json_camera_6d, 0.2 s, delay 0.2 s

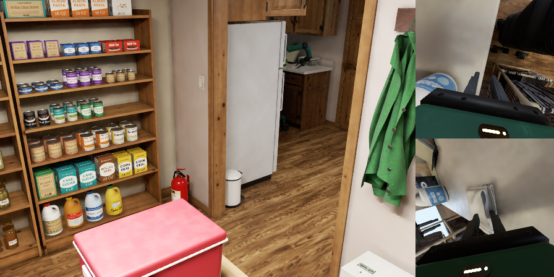R 1331 -1072 5525, -48 37 79, 38 90 -19, 30. L 1006 -1271 5760, 0 94 34, -83 20 -53, 30. Base. Camera 944, -1 -94 -34
{"right": {"position": [1.331, -1.072, 5.525], "rotation": [0.787, -0.211, 0.579, 0.384, 0.903, -0.193], "gripper": 0.030}, "left": {"position": [1.006, -1.271, 5.760], "rotation": [0.564, 0.280, -0.777, -0.826, 0.196, -0.529], "gripper": 0.030}, "base": [0.000, 0.000, 0.000]}

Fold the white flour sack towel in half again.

{"right": {"position": [1.337, -1.072, 5.516], "rotation": [0.787, -0.210, 0.580, 0.383, 0.903, -0.193], "gripper": 0.030}, "left": {"position": [1.006, -1.271, 5.760], "rotation": [0.564, 0.279, -0.777, -0.826, 0.196, -0.529], "gripper": 0.030}, "base": [0.000, 0.000, 0.000]}
